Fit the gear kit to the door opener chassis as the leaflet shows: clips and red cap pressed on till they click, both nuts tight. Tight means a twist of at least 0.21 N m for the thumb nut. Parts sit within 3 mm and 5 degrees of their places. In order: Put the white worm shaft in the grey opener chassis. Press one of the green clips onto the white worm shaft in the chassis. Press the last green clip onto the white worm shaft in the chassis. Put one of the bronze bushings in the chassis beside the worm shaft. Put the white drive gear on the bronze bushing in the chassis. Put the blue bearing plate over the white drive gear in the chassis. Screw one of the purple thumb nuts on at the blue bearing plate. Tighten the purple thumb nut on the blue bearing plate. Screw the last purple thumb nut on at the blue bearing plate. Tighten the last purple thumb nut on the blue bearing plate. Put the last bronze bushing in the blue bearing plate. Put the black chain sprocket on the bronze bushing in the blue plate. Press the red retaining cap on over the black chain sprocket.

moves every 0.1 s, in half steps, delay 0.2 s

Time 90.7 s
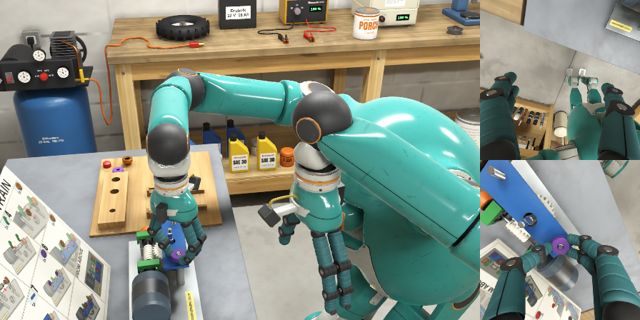C530 R470662441500600500586500449019t500481645i512517646m488516646e469611515 L525628393500600500458500591126t500575645i512426647m488426647e584600359

R503500497499620498500
R503500497500620500500e507478502
R503498497500622500500
R503498497500620500500
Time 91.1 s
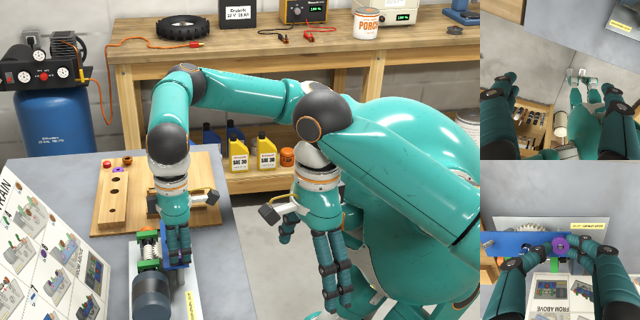C530 R470662441500600500513500401019t500481645i512517646m488516646e470608516 L525628394500600500458500591126t500575645i512426647m488426647e584600359

R502498499500622500500e508478501
R500498497498620501500
R500498497498620501500
R500498497500622500500e509482498
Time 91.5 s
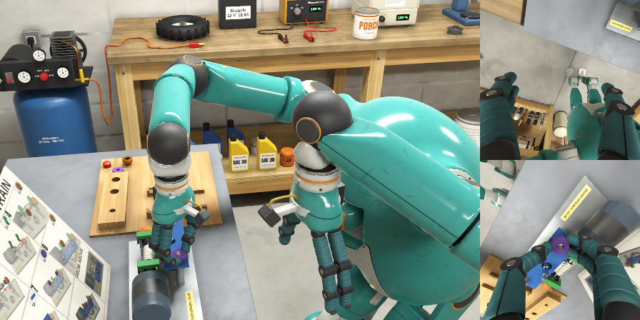C530 R470662441500600500431500427019t500481645i512517646m488516646e471604516 L525628393500600500458500591126t500575645i512426647m488426647e585600359

R500498497500622500500
R499498498498620501500e511476498
R499498498498622501500
R499498498500622500500e515474495
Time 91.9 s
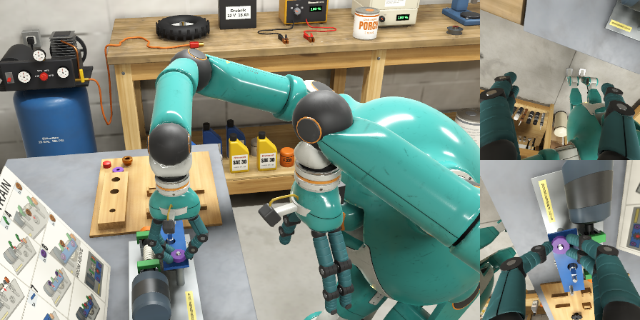C530 R471662441499600500402499519019t500481645i512517646m488516646e473599515 L526628393500600500458500591126t500575645i512426647m488426647e584600359

R499498498500614500500t500511496i500492497m500493498
R499498498500604500500t500499500i500499500m500499500
R499498498500576500500t500498500i500501500m500501500
R500498500500536500500t500497500i500502500m500502500
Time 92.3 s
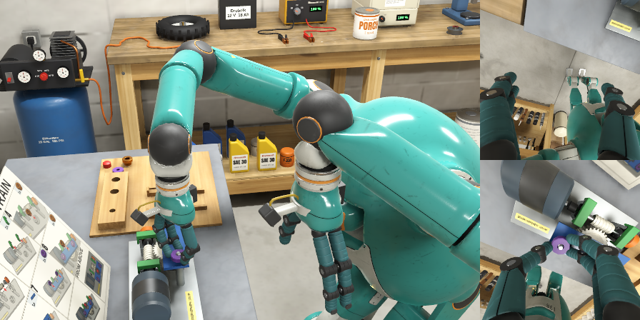C530 R471662441500600500442500581020t500481645i512518647m488517647e475595515 L526628393500600500458500591126t500575645i512426647m488426647e584600359

R500500500t500497500i500504500m500503500
R500500500t500494499i500507499m500508499
Rt500496500
Rt500497500i500504500m500505500
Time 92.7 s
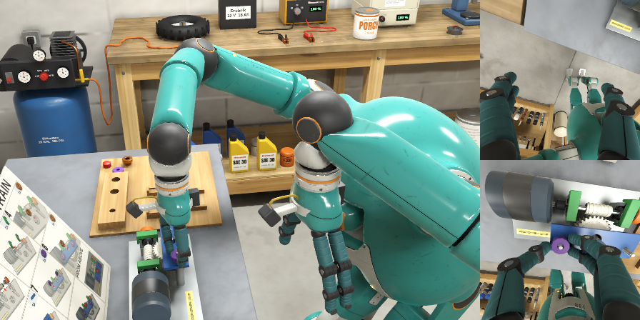C530 R470662440500600500464500593027t500477646i512521647m488520647e476594514 L525628393500600500458500591126t500575645i512426647m488426647e584600359

R500500500500498500500
R500500500500468500500e500500500
R500500500500430500500
R501500502500402500500
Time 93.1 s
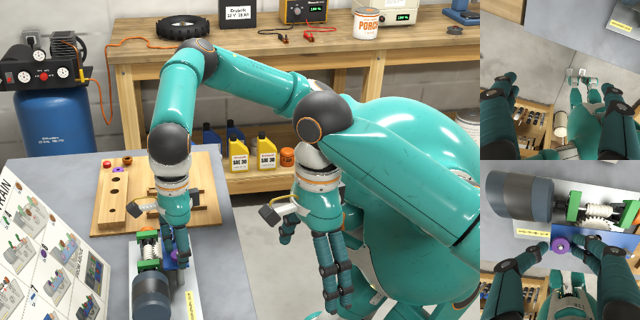C530 R470662440500600500461500592036t500473645i512526647m488526647e476594514 L526628393500600500458500591126t500575645i512426647m488426647e584600359

R501502502500388500500e488520505
R498500501500382500500
R498500501500380500500
R500500500500380500500e489522502
